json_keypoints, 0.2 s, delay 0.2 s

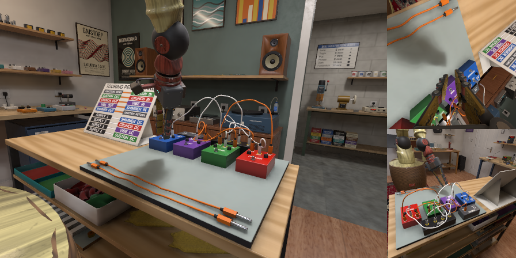R 567 208 120, 36 38 -85, 35 79 51, 19. Camera 120 -207 253, 81 55 -20, 57 -82 4
{"arm": {"points": [523.7, 161.4, 222.0, 560.0, 192.3, 110.2, 573.7, 222.8, 129.8]}}

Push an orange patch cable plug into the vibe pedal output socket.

{"arm": {"points": [504.0, 193.5, 225.7, 520.4, 217.3, 107.6, 545.4, 243.0, 122.6]}}
